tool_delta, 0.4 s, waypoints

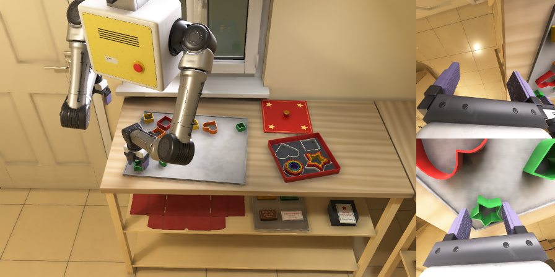R -301 1285 1196, 0 100 0, 90 0 -43, 61. L -513 1171 1507, 0 100 0, 92 0 -40, 94. Base. Camera 1319, 0 69 72, 100 0 0

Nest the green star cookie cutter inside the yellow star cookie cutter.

R500500497500500500495 L500500500 B500500500
